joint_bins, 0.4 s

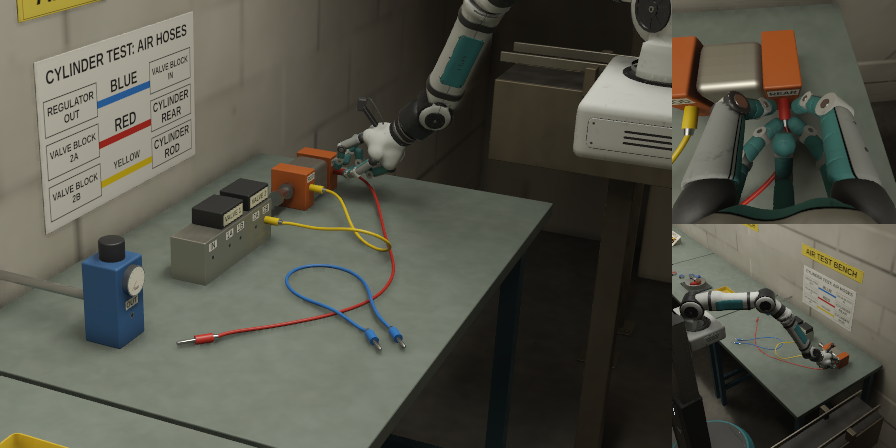R joints 38 80 70 121 26 -1, 712 -386 50, 73 -10 -67, -62 -51 -60, 25, tips 0 -28 146, 27 -9 147, 10 7 146, 12 -17 93, -7 -4 143. Torso joints 912. Base. Camera -54 1714 826, 33 -87 -37, -93 -36 3

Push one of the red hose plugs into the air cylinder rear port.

128 128 128 128 128 128 44 128 128 128 128 128 128 141 139 136 128 128 128 109 119 138 128 128 128 128
